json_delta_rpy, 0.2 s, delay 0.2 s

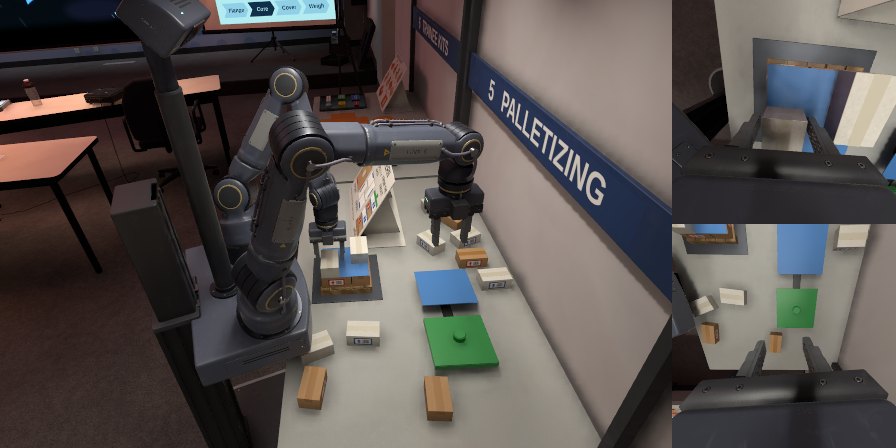R 468 -277 361, 0 0 -100, 97 -24 0, 53. L 294 90 97, 0 0 -100, 94 -33 0, 66. Base. Camera 21 -894 919, 24 79 -57, 94 -34 -7

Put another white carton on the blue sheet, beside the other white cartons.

{"right": {"position": {"x": 18.0, "y": 11.8, "z": -21.5}, "rotation": {"roll": -0.2, "pitch": -0.6, "yaw": 6.5}, "grip": 0.74}, "left": {"position": {"x": 1.3, "y": 5.9, "z": 25.5}}}
